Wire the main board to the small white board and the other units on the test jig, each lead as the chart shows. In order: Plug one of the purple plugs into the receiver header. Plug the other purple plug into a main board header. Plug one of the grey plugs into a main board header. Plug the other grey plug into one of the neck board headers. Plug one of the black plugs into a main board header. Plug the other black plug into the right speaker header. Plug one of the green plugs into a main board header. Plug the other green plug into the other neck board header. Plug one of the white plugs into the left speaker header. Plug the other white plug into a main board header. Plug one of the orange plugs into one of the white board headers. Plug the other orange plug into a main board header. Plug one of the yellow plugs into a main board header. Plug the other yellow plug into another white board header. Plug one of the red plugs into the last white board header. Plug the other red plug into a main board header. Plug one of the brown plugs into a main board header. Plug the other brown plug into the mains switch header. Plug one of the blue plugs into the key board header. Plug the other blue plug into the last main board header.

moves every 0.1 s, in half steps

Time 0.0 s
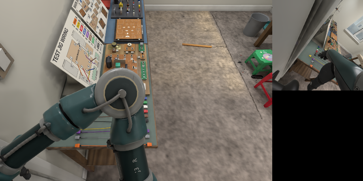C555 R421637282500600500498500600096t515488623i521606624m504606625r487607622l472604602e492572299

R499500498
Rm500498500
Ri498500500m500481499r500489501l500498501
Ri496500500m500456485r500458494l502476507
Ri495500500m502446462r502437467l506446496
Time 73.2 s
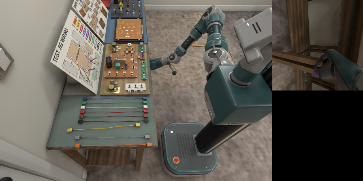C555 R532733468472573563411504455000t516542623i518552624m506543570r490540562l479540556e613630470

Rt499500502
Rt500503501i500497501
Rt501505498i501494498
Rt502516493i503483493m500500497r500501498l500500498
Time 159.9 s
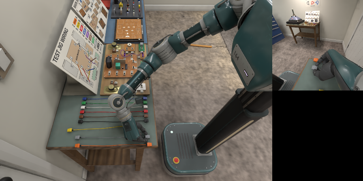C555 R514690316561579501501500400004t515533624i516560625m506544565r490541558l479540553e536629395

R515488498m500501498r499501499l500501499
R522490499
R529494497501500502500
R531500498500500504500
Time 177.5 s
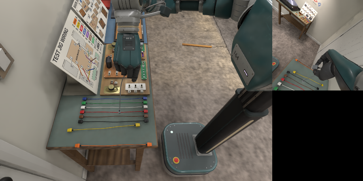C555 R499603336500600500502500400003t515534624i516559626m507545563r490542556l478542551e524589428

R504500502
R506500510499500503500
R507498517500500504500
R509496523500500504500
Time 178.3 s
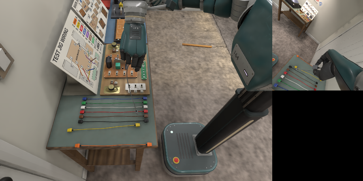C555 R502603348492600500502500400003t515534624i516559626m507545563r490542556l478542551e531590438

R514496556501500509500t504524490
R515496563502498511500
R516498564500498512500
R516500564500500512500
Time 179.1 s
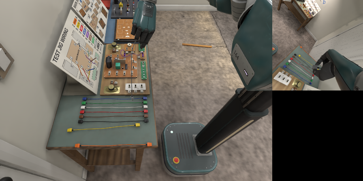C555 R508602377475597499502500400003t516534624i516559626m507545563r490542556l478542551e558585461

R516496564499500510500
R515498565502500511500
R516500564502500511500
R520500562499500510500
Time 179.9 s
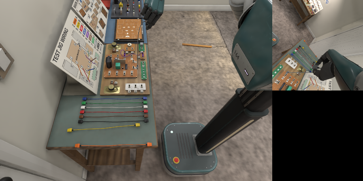C555 R515602406460592499502500400003t516534624i516559626m507545563r490542556l478542551e598560471

R523502560501502509500
R525502559501500509500
R525504559501498509500
R525504559501500509500
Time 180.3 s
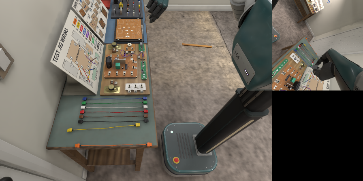C555 R520603420454589499502500400003t516534624i516559626m507545563r490542556l478542551e613549467

R523504560501500509500e555494484
R523504560501500509500
R525506559501500509500
R529508557501500509500
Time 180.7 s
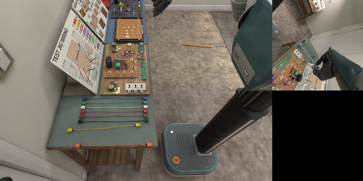C555 R525604434448585499502500400003t516534624i516559626m507545563r490542556l478542551e625548464

R532510555500500507500
R533512553500500507500t502524491
R536514551502500508500
R540514549502500508500
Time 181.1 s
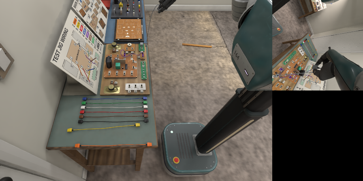C555 R532606446442582499502500400003t516534624i516559626m507545563r490542556l478542551e634548460

R542516545500500507500
R546520543500500507500e535520484
R544526537501500506500
R539530531501500506500
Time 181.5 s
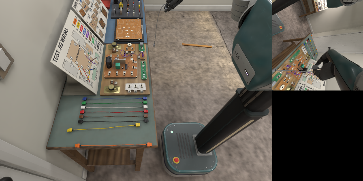C555 R542611455437578499502500400003t516534624i516558626m507545563r490542556l478542551e642551456

R533536525500500504500
R529540522500500504500
R523544519500500504500
R519548517500500504500
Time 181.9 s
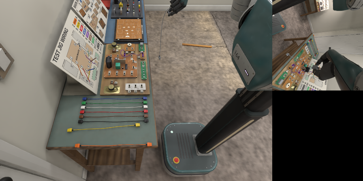C555 R548620460434575498502499400003t516534624i516558626m507545563r490542556l478542551e645554454

R515552510
R510556506501500502500e497524506
R504556502501500502500
R500552500501500502500
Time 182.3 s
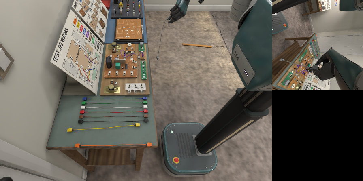C555 R550633462433574498502500400003t516534624i516558626m507545563r490542556l478542551e645559455

R499548498
R501542497
R501534497501500502500
R502528496
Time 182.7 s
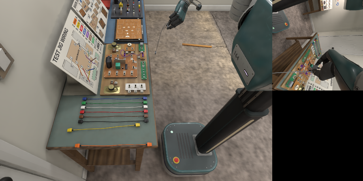C555 R550641462432573498502500400003t516534624i516558626m507545563r490542556l478542551e643562457

R501522497e496518505
R498514497
R498506497
hold
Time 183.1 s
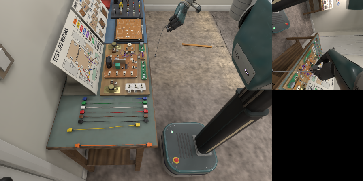C555 R550644462432573499502500400003t516534624i516558626m507545563r490542556l478542551e642565458

hold
hold
hold
hold
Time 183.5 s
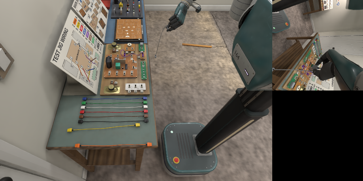C555 R550644462432573499502500400003t516534624i516558626m507545563r490542556l478542551e642565458

R496498498
hold
hold
hold
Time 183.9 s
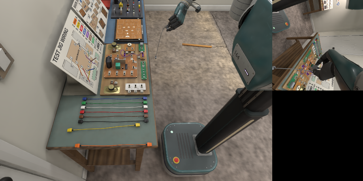C555 R550644462432573499502500400003t516534624i516558626m507545563r490542556l478542551e642565458

hold
hold
hold
hold
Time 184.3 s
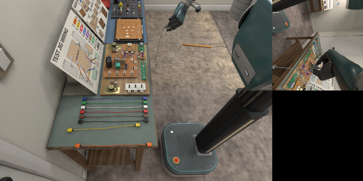C555 R550644462432573499502500400003t516534624i516558626m507545563r490542556l478542551e642565458

hold
hold
hold
hold
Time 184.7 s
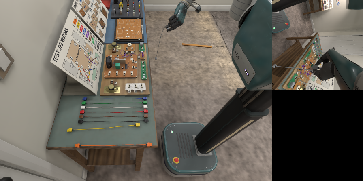C555 R550644462432573499502500400003t516534624i516558626m507545563r490542556l478542551e642565458

hold
hold
hold
hold
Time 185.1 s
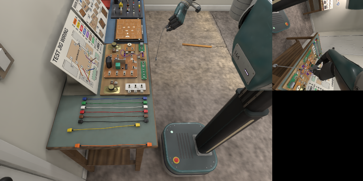C555 R550644462432573499502500400003t516534624i516558626m507545563r490542556l478542551e642565458

hold
hold
hold
hold
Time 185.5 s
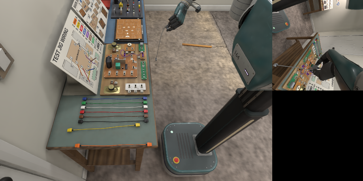C555 R550644462432573499502500400003t516534624i516558626m507545563r490542556l478542551e642565458

hold
hold
hold
hold
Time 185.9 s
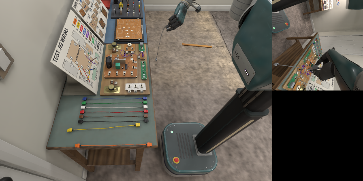C555 R550644462432573499502500400003t516534624i516558626m507545563r490542556l478542551e642565458

hold
hold
hold
hold
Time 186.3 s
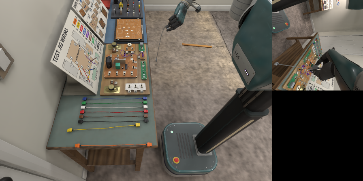C555 R550644462432573499502500400003t516534624i516558626m507545563r490542556l478542551e642565458

hold
hold
hold
R493500500
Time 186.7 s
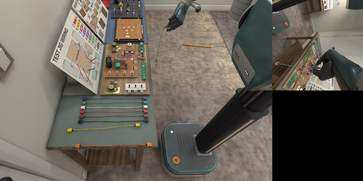C555 R550644462432573499502500400003t516534624i516558626m507545563r490542556l478542551e642565458

R488502503
R482502506
R479502508
R473504509
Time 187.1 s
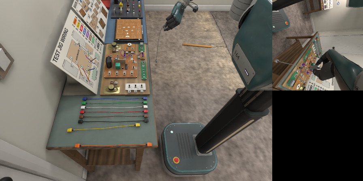C555 R546645464432573499502500400003t516534624i516558626m507545563r490542556l478542551e639565460

R468506509
R460506507
R456506504
R455506503
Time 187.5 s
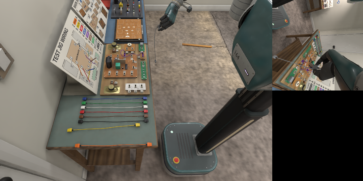C555 R537646466432573498502500400003t516534624i516558626m507545563r490542556l478542551e632567464

R455506498500502500500
R453506495
R452508489e459514517
R452508484
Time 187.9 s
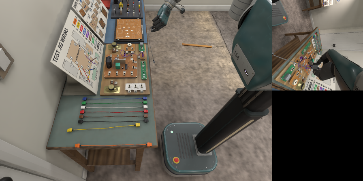C555 R527648465432573499502500400003t516534624i516558626m507545563r490542556l478542551e623569467

R455506482
R455506482
R455508482
R455508482
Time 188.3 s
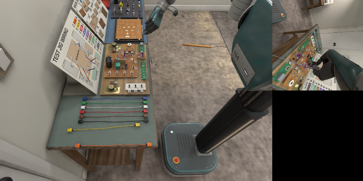C555 R516650461432573499502500400003t516534624i516558626m507545563r490542556l478542551e614570470

R455508482
R455508482500500500500
R455508482
R456510484
